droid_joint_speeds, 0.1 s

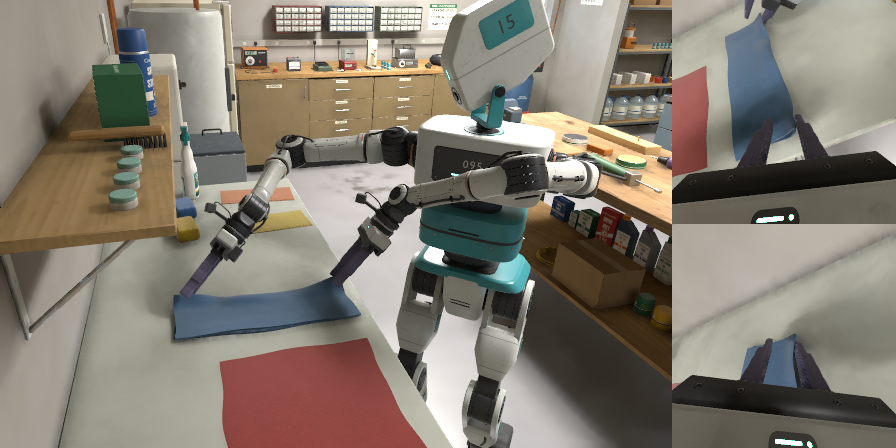R joints 67 74 -79 91 -139 39 105, 632 -524 41, 76 -22 -61, -62 -53 -59, 43. L joints 106 -15 -111 96 -121 49 -110, 396 -244 44, 43 -47 -77, -83 -53 -14, 43. Torso joints 352. Camera 1374 258 723, -80 -42 -43, -47 88 2

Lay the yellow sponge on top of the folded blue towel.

[0.11, 0.33, 0.10, 0.39, 0.21, 0.18, -0.15, 0.64, 0.25, 0.05, 0.23, 0.20, 0.22, 0.16, -0.01, 0.64, 0.001]
